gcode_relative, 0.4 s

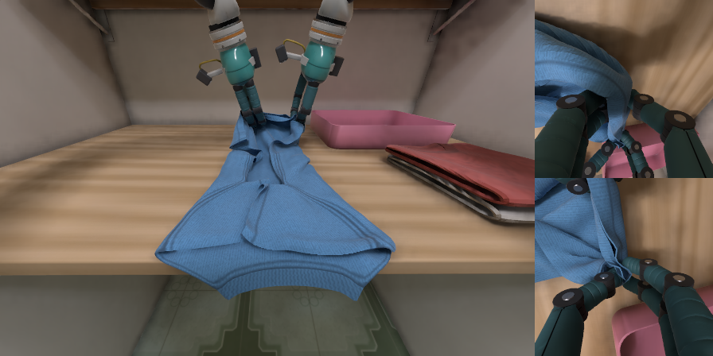R 638 -56 874, 27 20 -94, 96 -3 27, 0, tips 0 -7 147, 12 7 148, -12 5 148. L 630 42 872, 29 -26 -92, 96 12 27, 0, tips 0 7 147, 12 -5 148, -12 -6 148. Base. Head 2 28. Camera 189 3 951, 88 3 -47, 3 -100 0

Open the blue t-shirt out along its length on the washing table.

T1 G91 G1 X22.2 Y1.7 Z-25.0 A0.0 B3.9 C1.0 S0.0
T2 G91 G1 X21.1 Y2.6 Z-24.0 A0.3 B4.0 C-1.0 S0.6
